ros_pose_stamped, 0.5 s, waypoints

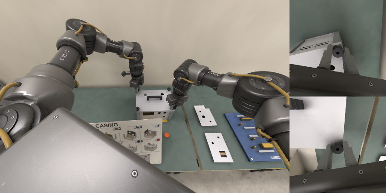R 532 64 155, 0 0 -100, 73 -68 0, 24. L 545 339 155, 0 0 -100, 100 8 0, 24. Base. Camera 115 37 733, 54 31 -78, 49 -87 0
right_pose: {position: {x: 0.5316, y: 0.0644, z: 0.1554}, orientation: {x: -0.916, y: -0.400, z: 0.001, w: 0.000}}
right_gripper: {position: 0.0243}
left_pose: {position: {x: 0.5453, y: 0.3385, z: 0.1554}, orientation: {x: -0.679, y: -0.734, z: 0.001, w: 0.000}}
left_gripper: {position: 0.0237}
base: {forward: 0.0000, left: 0.0000, turn_left: 0.000}

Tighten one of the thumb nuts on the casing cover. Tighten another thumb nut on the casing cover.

right_pose: {position: {x: 0.5338, y: 0.0652, z: 0.1561}, orientation: {x: -0.979, y: 0.206, z: 0.002, w: 0.001}}
right_gripper: {position: 0.0132}
left_pose: {position: {x: 0.5460, y: 0.3393, z: 0.1561}, orientation: {x: -0.979, y: -0.203, z: 0.001, w: 0.001}}
left_gripper: {position: 0.0133}
base: {forward: 0.0001, left: 0.0000, turn_left: 0.000}
